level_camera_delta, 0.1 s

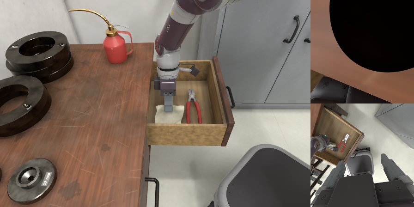R 212 215 645, 0 100 0, 74 0 67, 94. L 17 551 481, -1 96 -27, 5 27 96, 4. Camera 1046, -4 74 67, 100 6 0

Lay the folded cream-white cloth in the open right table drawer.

L501515525501501501496
